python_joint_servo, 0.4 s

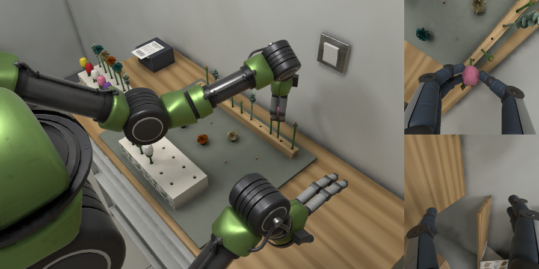R joints 4 -8 138 -3 -108 -4, 521 -259 234, 88 -6 -47, 47 4 88, 126, tips 0 -75 146, 12 74 147, -12 74 147. L joints -19 44 60 -32 -79 -127, 738 58 165, 0 0 -100, 82 58 0, 23, tips 0 20 145, 12 -20 146, -12 -20 147. Torso joints 704. Base. Camera 103 -487 909, 39 59 -70, 78 -62 -8
right.servo_j([0.073, -0.131, 2.403, -0.052, -1.879, -0.078])
right.gripper.move(0.126)
right.move_thumb(0.000, -0.075, 0.146)
right.move_index(0.012, 0.074, 0.147)
right.move_middle(-0.012, 0.074, 0.147)
left.servo_j([-0.328, 0.770, 1.045, -0.562, -1.384, -2.212])
left.gripper.move(0.023)
left.move_thumb(0.000, 0.020, 0.145)
left.move_index(0.012, -0.020, 0.146)
left.move_middle(-0.012, -0.020, 0.147)
torso.move(0.704)
base.move(0.000, 0.000, 0.000)

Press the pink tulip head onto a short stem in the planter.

right.servo_j([0.073, -0.130, 2.401, -0.052, -1.879, -0.078])
left.servo_j([-0.328, 0.487, 1.613, -0.550, -1.631, -2.366])
left.gripper.move(0.008)
left.move_thumb(0.000, 0.006, 0.140)
left.move_index(0.012, -0.009, 0.142)
left.move_middle(-0.012, -0.008, 0.143)
